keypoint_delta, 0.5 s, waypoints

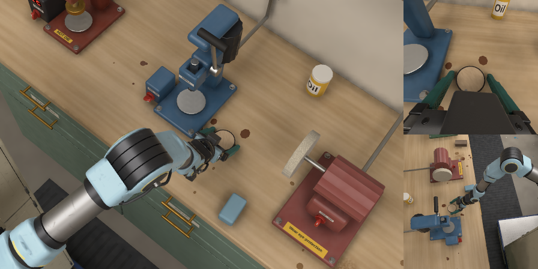R 155 1402 711, 46 67 58, 78 1 -62, 80. Camera 2298, 6 89 46, 100 -6 0

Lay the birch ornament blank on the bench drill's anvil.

R500500500511500491489500509
